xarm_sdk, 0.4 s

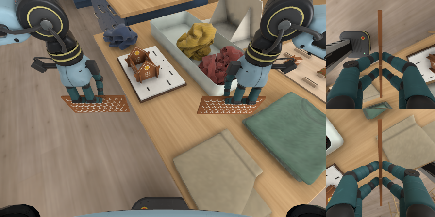R 397 -202 242, -1 0 -100, -100 0 1, 0, tips 19 -8 129, 19 8 129, -19 8 129, -19 -8 129. L 400 200 242, 0 0 -100, 100 0 0, 0, tips 19 8 130, 19 -8 131, -19 -7 130, -19 8 130. Base. Head 0 55. Camera 126 0 579, 57 0 -82, 0 -100 0
right.set_servo_cartesian([396.8, -202.2, 242.0, 179.6, 0.1, -90.2])
right.set_gripper_position(0)
right.move_thumb(18.7, -8.1, 129.2)
right.move_index(18.6, 7.9, 129.1)
right.move_middle(-18.6, 7.9, 129.4)
right.move_ring(-18.6, -8.0, 129.4)
left.set_servo_cartesian([400.3, 199.8, 241.5, 179.9, 0.0, 89.7])
left.set_gripper_position(0)
left.move_thumb(18.7, 7.6, 130.5)
left.move_index(18.6, -8.1, 131.0)
left.move_middle(-18.6, -7.4, 130.3)
left.move_ring(-18.6, 8.4, 129.9)
base.move(0.0, 0.0, 0.0)
head.move(0.0, 55.1)

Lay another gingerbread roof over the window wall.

right.set_servo_cartesian([396.1, -201.6, 242.6, 179.6, 0.1, -90.2])
right.move_thumb(18.7, 8.0, 121.2)
right.move_index(18.6, -16.7, 113.9)
right.move_middle(-18.6, -18.4, 113.1)
right.move_ring(-18.6, 18.4, 113.0)
left.set_servo_cartesian([399.8, 200.4, 241.8, 179.9, 0.0, 89.8])
left.set_gripper_position(3)
left.move_thumb(18.8, -10.6, 121.2)
left.move_index(18.6, 22.7, 110.2)
left.move_middle(-18.6, 20.5, 111.3)
left.move_ring(-18.6, -19.1, 112.9)
base.move(102.2, 61.8, 0.2)
head.move(-0.1, 55.0)
